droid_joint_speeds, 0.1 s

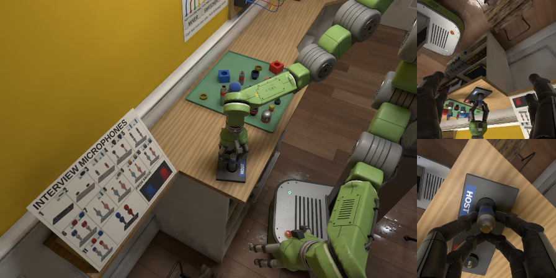R joints -41 34 4 50 147 106 165, 480 153 71, 0 0 -100, 92 38 0, 18, tips 19 -17 146, 18 17 146, -18 4 146, -18 -6 146. L joints 69 -7 58 50 134 162 -101, 304 503 181, 26 -43 -87, 85 52 0, 126, tips 18 74 147, 18 -74 147, -18 -74 147, -18 74 147. Torso joints 835. Base. Camera 435 830 946, 12 -64 -76, -98 -20 0

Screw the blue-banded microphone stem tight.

[0.00, 0.00, 0.00, 0.00, 0.00, 0.00, 0.00, 0.89, -0.001, -0.190, 0.078, 0.010, 0.261, 0.111, 0.000, 0.260, 0.150, 0.000, -0.254, 0.141, 0.00, 0.00, 0.00, 0.00, 0.00, 0.00, 0.00, 0.00, 0.000, 0.000, 0.000, 0.000, 0.000, 0.000, 0.000, 0.000, 0.000, 0.000, 0.000, 0.000, 0.000, 0.000, 0.000, 0.00]
